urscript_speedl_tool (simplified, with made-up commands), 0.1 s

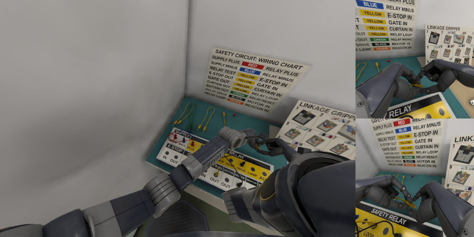R 396 574 275, -62 73 28, 42 0 91, 12, tips 15 28 124, 15 65 126, 7 45 65, -10 42 58, -22 41 53. L 374 566 281, 61 74 -28, -42 -1 -91, 3, tips 14 -38 125, 25 -55 126, 6 -57 126, -10 -42 57, -22 -41 52. Base. Head -11 52. Camera 707, 0 78 62, 100 0 0

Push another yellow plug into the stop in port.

right: speedl(in_tool([0.000, 0.000, 0.000, 0.00, 0.00, 0.00]), a=5)
right: rq_move(218)
right: set_thumb([0.008, 0.010, 0.000])
right: set_index([0.000, 0.000, 0.000])
right: set_middle([0.000, -0.019, -0.002])
right: set_ring([0.000, 0.000, 0.000])
right: set_little([-0.001, 0.007, 0.023])
left: speedl(in_tool([0.000, 0.000, 0.000, 0.00, 0.00, 0.00]), a=5)
left: rq_move(255)
left: set_thumb([0.000, 0.000, 0.000])
left: set_index([0.000, 0.000, 0.000])
left: set_middle([0.000, 0.000, 0.000])
left: set_ring([0.000, 0.000, 0.000])
left: set_little([-0.007, -0.017, -0.016])
set_base([0.000, 0.000, 0.00])
set_head([0.00, 0.00])
